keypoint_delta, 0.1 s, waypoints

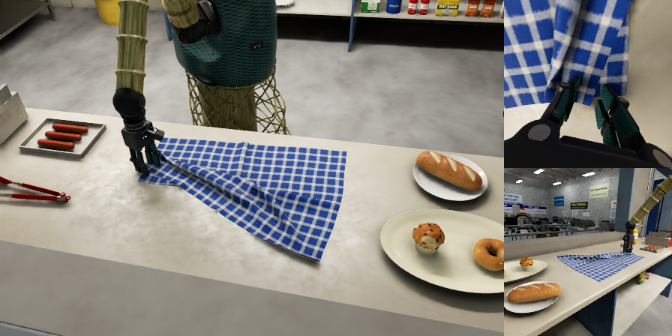R -385 919 1086, 0 100 0, -58 1 -82, 38. Camera 940, -4 66 75, 100 6 0

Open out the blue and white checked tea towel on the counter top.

R500504500503499504498499496
